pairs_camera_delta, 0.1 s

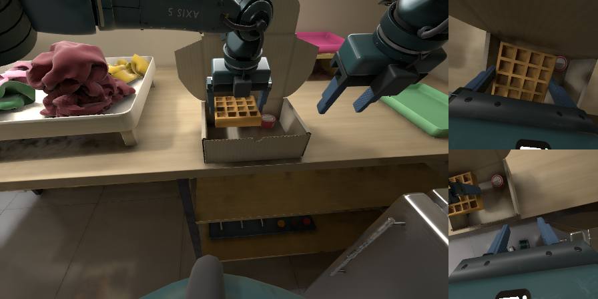R 209 -79 351, -2 41 91, 100 -5 5, 58. L 29 -101 480, -3 50 86, 100 -6 6, 105. Base. Head -4 42. Camera 339, 0 -74 -67

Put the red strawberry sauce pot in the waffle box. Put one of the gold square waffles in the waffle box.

L: position x=+0 y=+9 z=+8 grip=-6 | base forward=+0 left=+0 turn_left=+0.0
